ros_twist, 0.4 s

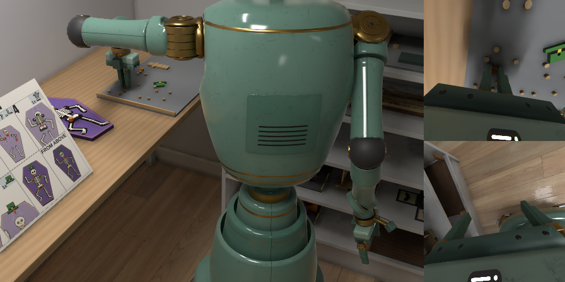R -29 -339 468, 0 -29 -96, -84 52 -16, 110. L 479 470 805, 0 0 -100, -40 -92 0, 13. Base. Camera -1148 197 1648, 83 -2 -56, -3 -100 0

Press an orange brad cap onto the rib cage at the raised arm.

right_twist: {linear: {x: 0.000, y: 0.000, z: 0.000}, angular: {x: 0.00, y: 0.00, z: 0.00}}
right_gripper: {position: 0.110}
left_twist: {linear: {x: -0.001, y: 0.002, z: 0.004}, angular: {x: 0.00, y: 0.00, z: 0.00}}
left_gripper: {position: 0.000}
cmd_vel: {linear: {x: 0.000, y: 0.000}, angular: {z: 0.000}}
